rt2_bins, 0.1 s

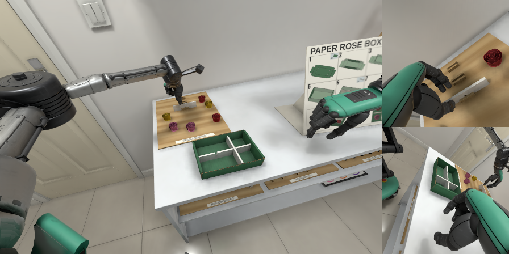R 573 -176 877, -5 13 -99, -31 94 14, 25, tips 14 19 125, 15 75 125, 7 43 74, -10 40 66, -22 40 59. L 692 339 845, 4 3 -100, -82 -57 -5, 23, tips 15 -28 125, 23 -66 126, 6 -66 126, -10 -40 66, -22 -39 60. Base. Head 23 29. Camera 194 35 1192, 65 34 -67, 38 -92 -10

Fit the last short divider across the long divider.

0 128 128 128 128 128 128 188 128 128 128 128 128 128 128 128 128 128 128 128 128 128 128 128 128 120 128 128 128 193 128 128 128 128 128 128 128 128 128 128 128 128 128 128 128 128 128 128 128 128
